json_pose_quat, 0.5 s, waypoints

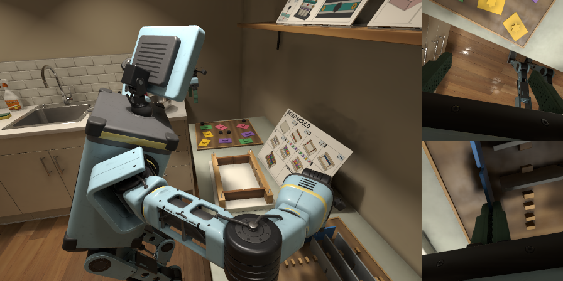R 513 -388 63, 0 0 -100, -18 -98 0, 3. L 397 447 280, 0 0 -100, 0 -100 0, 110. Base. Camera 117 -729 674, 26 83 -49, 94 -33 -4
{"right": {"position": [0.513, -0.388, 0.063], "rotation": [0.001, -0.996, 0.090, 0.001], "gripper": 0.003}, "left": {"position": [0.397, 0.447, 0.280], "rotation": [0.000, -1.000, 0.000, 0.000], "gripper": 0.110}, "base": [0.000, 0.000, 0.000]}

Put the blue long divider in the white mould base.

{"right": {"position": [0.511, -0.366, 0.158], "rotation": [0.003, -0.999, 0.046, 0.000], "gripper": 0.000}, "left": {"position": [0.397, 0.447, 0.281]}}
